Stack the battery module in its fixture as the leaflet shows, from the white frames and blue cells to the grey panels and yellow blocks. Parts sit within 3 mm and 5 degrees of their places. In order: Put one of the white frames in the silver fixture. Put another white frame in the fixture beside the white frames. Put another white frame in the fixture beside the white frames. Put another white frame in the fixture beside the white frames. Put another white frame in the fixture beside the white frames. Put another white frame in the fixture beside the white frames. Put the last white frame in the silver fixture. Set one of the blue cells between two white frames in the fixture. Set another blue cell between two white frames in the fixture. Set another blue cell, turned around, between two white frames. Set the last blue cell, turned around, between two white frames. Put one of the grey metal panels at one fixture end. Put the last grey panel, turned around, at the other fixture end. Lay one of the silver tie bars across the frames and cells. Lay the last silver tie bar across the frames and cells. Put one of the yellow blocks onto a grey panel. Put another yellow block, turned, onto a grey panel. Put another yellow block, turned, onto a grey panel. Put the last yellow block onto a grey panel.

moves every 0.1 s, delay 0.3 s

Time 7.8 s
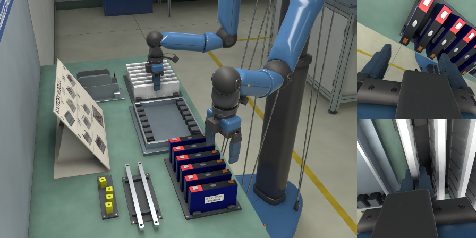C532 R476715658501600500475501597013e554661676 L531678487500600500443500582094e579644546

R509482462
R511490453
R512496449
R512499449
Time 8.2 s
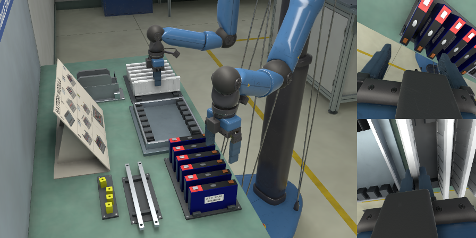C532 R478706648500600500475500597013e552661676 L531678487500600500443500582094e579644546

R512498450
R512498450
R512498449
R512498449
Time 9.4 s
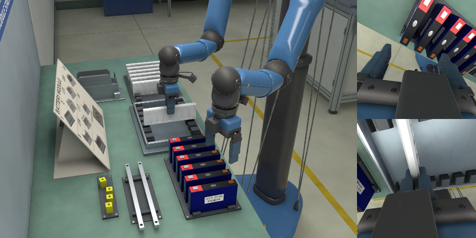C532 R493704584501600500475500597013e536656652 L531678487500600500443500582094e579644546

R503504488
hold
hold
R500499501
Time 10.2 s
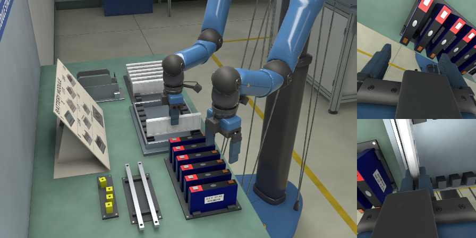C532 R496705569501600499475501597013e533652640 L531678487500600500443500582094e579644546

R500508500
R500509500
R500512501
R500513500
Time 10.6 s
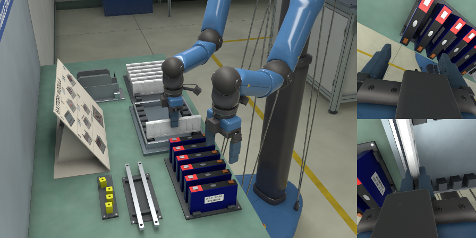C532 R496708569501600500475500597013e533651640 L531678487500600500443500582094e579644546

R501512500
R501508500
hold
hold
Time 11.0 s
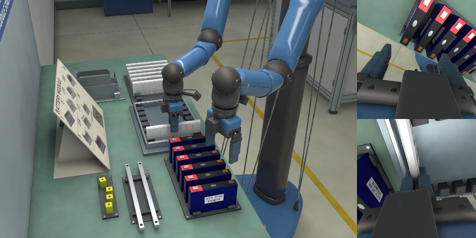C532 R496714569501600500475500597013e533651640 L531678487500600500443500582094e579644546

R500501501500500500514
hold
hold
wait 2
R500500500
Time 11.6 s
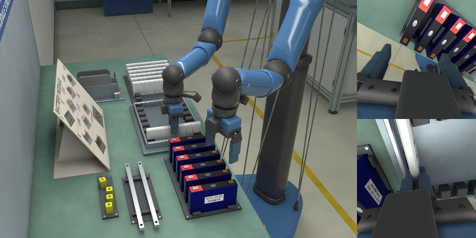C532 R496715569500600500475500597013e533651640 L531678487500600500443500582094e579644546

R500499500
R500495500
R500489500
R500480500
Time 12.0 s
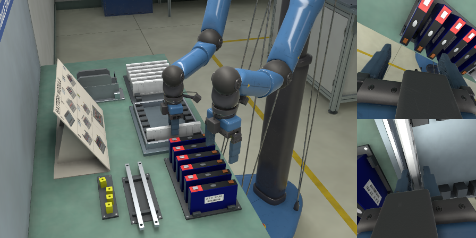C532 R496715569501600500475500597027e533651640 L531678487500600500443500582094e579644546

R500473503
R496474518
R492480534
R490489544
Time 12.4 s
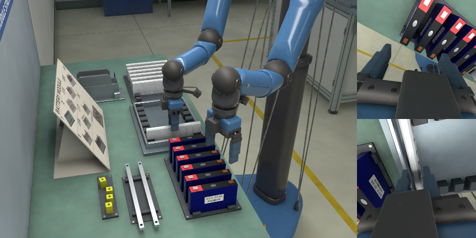C532 R496708569500600500475500597027e533651640 L531678487500600500443500582094e579644546

R489497549
R488500551
R488501550
R488501550
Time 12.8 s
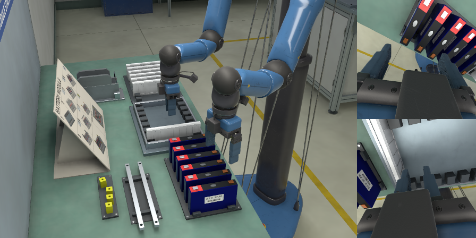C532 R492701585500600500475500597027e535655649 L531678487500600500443500582094e579644546

R488501550
R488500550
R488500550
R489501550
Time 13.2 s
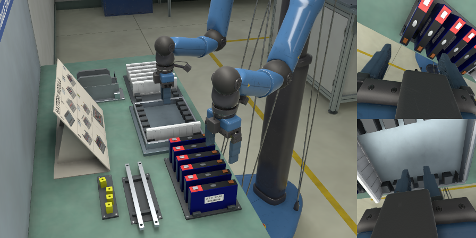C532 R487701607501600500475501597027e540659663 L531678487500600500443500582094e579644546

R489501550
R488500550
R487500550
R488501550
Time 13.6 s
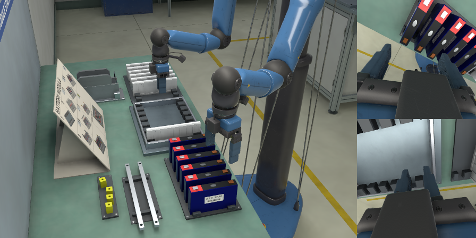C532 R482701632501600499475501597027e547661673 L531678487500600500443500582094e579644546

R488501549
R488501547
R489502543
R492505531
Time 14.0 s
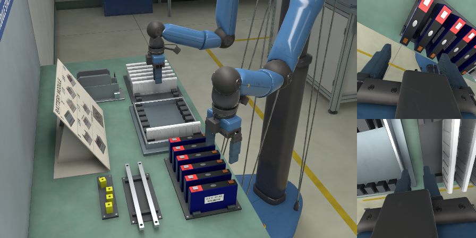C532 R477701654501600499475501597027e551661675 L531678487500600500443500582094e579644546

R496506517
R498504507
hold
hold
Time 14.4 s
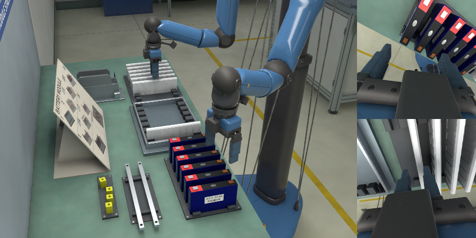C532 R474703667501600499475501597027e551661675 L531678487500600500443500582094e579644546

R500500500
R500501501
R500507501
R501513500
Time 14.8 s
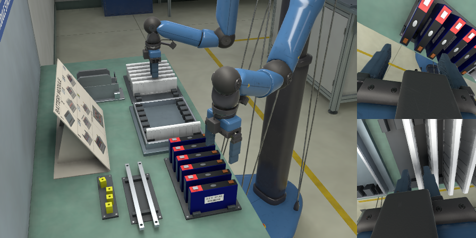C532 R473704668500600500475500597027e551661675 L531678487500600500443500582094e579644546

R501520500
R500524500
R500521500
R500516500
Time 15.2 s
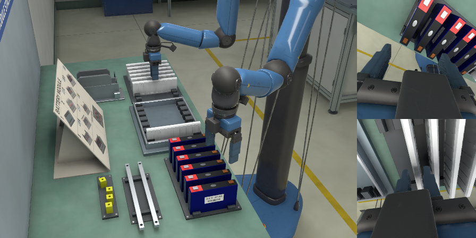C532 R473708668500600500475500597027e552661676 L531678487500600500443500582094e579644546

R500509500
hold
hold
hold
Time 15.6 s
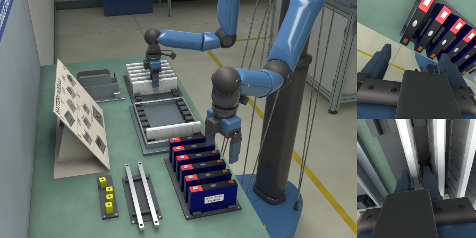C532 R473717668501600500475500597027e552661676 L531678487500600500443500582094e579644546

hold
R500499500500500501479
hold
hold
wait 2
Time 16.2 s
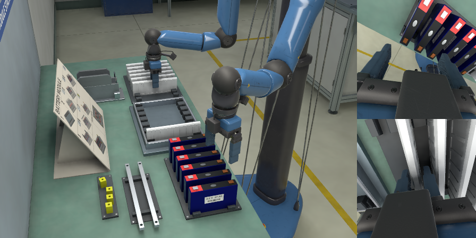C532 R473717668500600500475500597027e553661676 L531678487500600500443500582094e579644546

hold
hold
R500498500
R500494501
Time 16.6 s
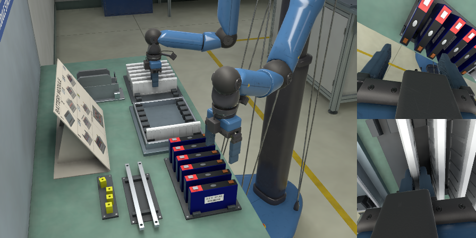C532 R473716668499600500475500597015e553661676 L531678487500600500443500582094e579644546

R500487500
R501481497
R505478483
R508479468
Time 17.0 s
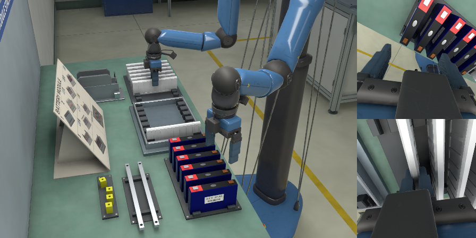C532 R473715668500600500475500597014e553661676 L531678487500600500443500582094e579644546

R510487457
R511494451
R512498449
R512498449
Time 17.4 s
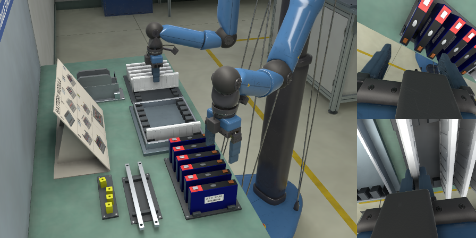C532 R476706655499600501475499597014e553661676 L531678487500600500443500582094e579644546

R512498450
R512498450
R512498449
R511498449
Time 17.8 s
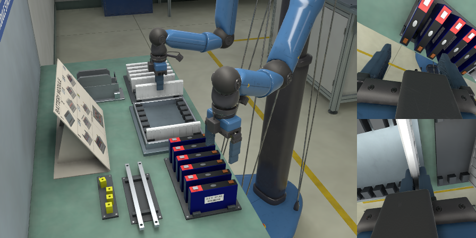C532 R481705636499600501475499597014e550661675 L531678487500600500443500582094e579644546

R511498449
R512497449
R512497449
R512498450
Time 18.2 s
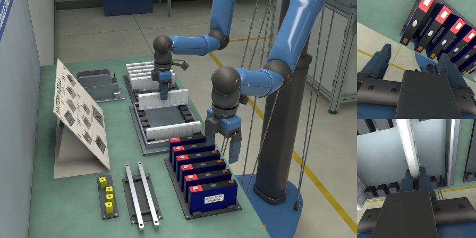C532 R486704614499600501475499597014e544660669 L531678487500600500443500582094e579644546

R511499452
R510500456
R507502469
R504504482
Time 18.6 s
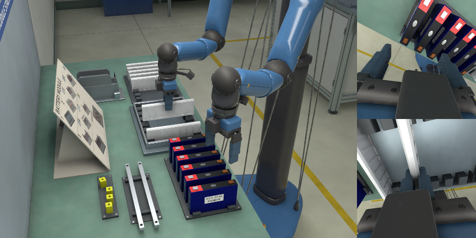C532 R491704591500600501475499597014e538658657 L531678487500600500443500582094e579644546

R502503493
R500500499499500500500
hold
R500499500
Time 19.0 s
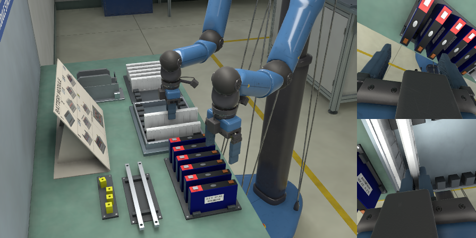C532 R494706579500600501475499597014e535655647 L531679487500600500443500582094e579644546

hold
R500502500
R500506500
R500508500
